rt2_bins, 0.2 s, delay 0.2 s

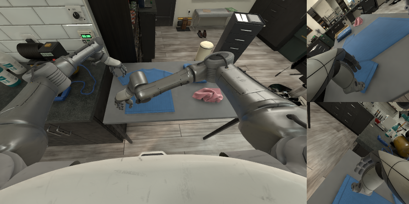R 453 152 54, -1 -2 -100, 0 100 -2, 33, tips 15 27 133, 25 75 135, 6 76 135, -11 77 131. L 749 229 48, 0 -4 -100, 1 100 -4, 38, tips 14 -24 134, 25 -78 136, 6 -78 135, -11 -79 131. Base. Camera 127 -2 613, 54 -3 -84, -5 -100 0

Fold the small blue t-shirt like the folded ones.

0 129 128 124 128 128 128 169 128 128 128 128 128 128 128 128 128 128 128 128 129 129 124 128 128 128 161 128 128 128 128 128 128 128 128 128 128 128 128 128 128 128
